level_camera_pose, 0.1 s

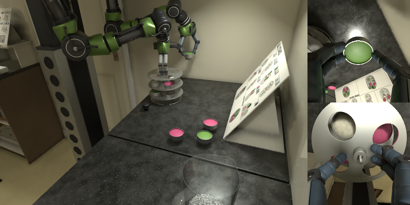R 27 341 949, -1 100 -3, -16 -3 -99, 42, tips 0 -30 145, 12 29 147, -12 29 146. L 168 304 1103, 4 100 -8, 93 -1 36, 45, tips 0 32 145, 12 -30 146, -12 -30 146. Base. Camera 1353, -4 48 88, 100 7 0
R507585487499600497484497401042t500500500i500500500m500500500 L542576526504600492593499536045t500500500i500500500m500500500 B500500500

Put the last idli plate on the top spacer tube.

R508583487499600497484497401042t500499500i500501500 L542576526504600492593499536030t500488497i500509498m500509498
